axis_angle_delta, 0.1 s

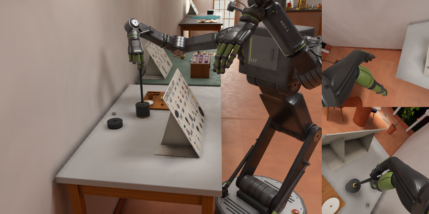R 490 -453 276, 0 0 -100, 40 92 0, 5, tips 15 35 125, 25 55 126, 6 54 126, -10 40 66, -21 39 60. L 550 215 436, 0 0 -100, -100 0 0, 96, tips 15 12 123, 21 -106 124, 4 -106 125, -13 -107 122, -28 -104 102. Base. Camera 1267 873 708, -51 -76 -40, -82 57 -3

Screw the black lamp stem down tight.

right position: 0.0 0.0 -0.2; rotation: 0.00 0.01 -1.00 9.7; gripper: 0.0; thumb: 0.0 0.6 -0.2; index: -0.2 -0.3 -0.2; middle: 0.0 -0.2 -0.2; little: 0.0 0.0 -0.1
left position: 0.0 0.0 0.0
base: 0.0 0.0 0.0
